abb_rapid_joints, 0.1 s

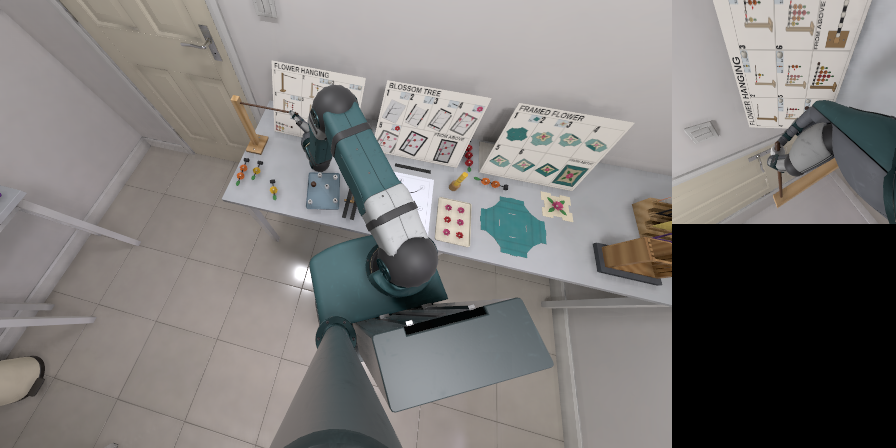R joints -13 69 95 -71 150, 739 160 246, 74 48 47, 63 -27 -73, 9, tips 15 29 125, 16 63 125, 6 44 67. Torso joints 750. Base. Camera -5 161 915, 35 -8 -93, -22 -97 0
MoveAbsJ [-12.9,69.4,94.9,-70.6,149.7], vmax, fine, tool0;
g_MoveTo 9.2;
Set_thumb [15.4,29.1,124.8];
Set_index [15.7,62.7,125.2];
Set_middle [6.5,43.9,66.5];
Set_torso [749.8];
Set_base [0.0,0.0,0.0];

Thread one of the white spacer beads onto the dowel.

MoveAbsJ [-12.5,68.9,95.9,-70.7,149.9], vmax, fine, tool0;
g_MoveTo 15.3;
Set_thumb [15.4,25.7,124.7];
Set_index [15.6,67.2,125.0];
Set_middle [6.4,43.9,66.8];
